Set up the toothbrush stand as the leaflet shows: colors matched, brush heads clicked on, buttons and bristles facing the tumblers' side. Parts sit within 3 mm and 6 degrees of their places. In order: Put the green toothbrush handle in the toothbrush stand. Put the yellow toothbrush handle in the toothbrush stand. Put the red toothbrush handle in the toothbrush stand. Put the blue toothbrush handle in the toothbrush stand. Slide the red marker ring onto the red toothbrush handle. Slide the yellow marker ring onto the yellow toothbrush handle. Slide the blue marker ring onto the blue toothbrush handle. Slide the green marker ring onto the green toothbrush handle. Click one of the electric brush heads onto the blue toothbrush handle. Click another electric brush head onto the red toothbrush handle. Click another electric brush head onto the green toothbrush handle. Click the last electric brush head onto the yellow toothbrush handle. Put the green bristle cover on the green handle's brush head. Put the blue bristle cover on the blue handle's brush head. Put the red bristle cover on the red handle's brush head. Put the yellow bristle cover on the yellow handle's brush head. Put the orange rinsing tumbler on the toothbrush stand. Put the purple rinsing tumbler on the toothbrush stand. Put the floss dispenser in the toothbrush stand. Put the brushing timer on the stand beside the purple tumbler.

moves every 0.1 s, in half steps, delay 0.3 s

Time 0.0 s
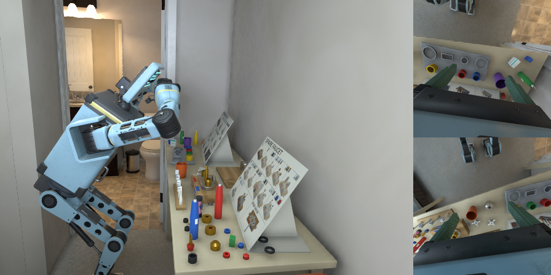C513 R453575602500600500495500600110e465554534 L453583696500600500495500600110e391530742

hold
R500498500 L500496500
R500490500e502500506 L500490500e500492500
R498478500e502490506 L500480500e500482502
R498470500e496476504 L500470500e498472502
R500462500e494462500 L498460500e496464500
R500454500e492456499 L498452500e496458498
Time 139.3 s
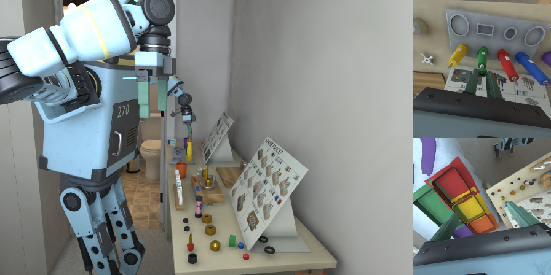C513 R476525407500600500515500599110e412505381 L484596662518598500502500600019e419489667

L494504501500500498500
L496504501498500488500
L498502500498500474500
L500504502499498468500e471492496
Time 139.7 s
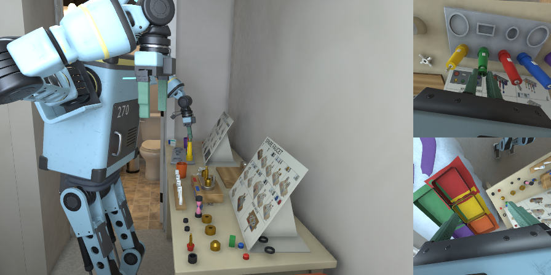C513 R476525407500600500515500599110e412505381 L484598662518598500502500600019e419490667

L500504500500500470500
L500504498499500480500
hold
hold
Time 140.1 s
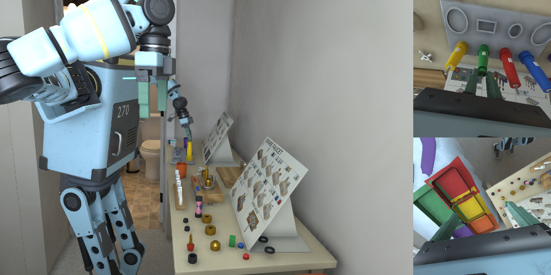C513 R476525407500600500515500599110e412505381 L483599663533595499502500600019e416488666

hold
hold
hold
L500504500
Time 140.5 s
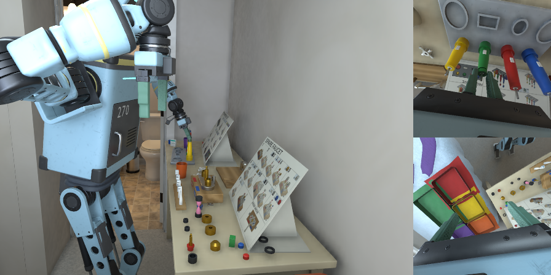C513 R476525407500600500515500599110e412505381 L483600662541591499502500600019e413489666

L500506500500500500515
L500504500
L500502500
hold
hold
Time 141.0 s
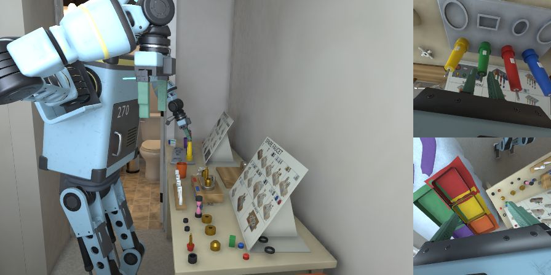C513 R476525407500600500515500599110e412505381 L483600662541591499502500600032e413490667

hold
L499478494502500502497
L500452486
L504436461500500500507
L513436434498498502500
